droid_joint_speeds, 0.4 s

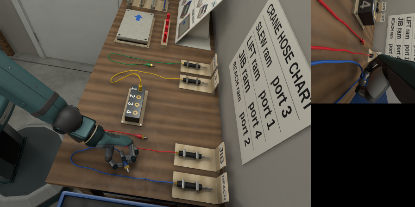R joints 23 20 115 -13 -60, 610 -261 27, 26 -68 -69, 94 34 1, 3, tips 18 33 106, 18 58 108, 7 44 64. Torso joints 469. Camera 614 -436 653, 15 55 -83, 99 -9 11

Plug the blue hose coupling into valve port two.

[-0.07, -0.17, -0.04, 0.21, 0.73, 1.00, 0.000, 0.000, 0.000, 0.000, 0.000, 0.000, 0.000, 0.000, 0.000, 0.000]
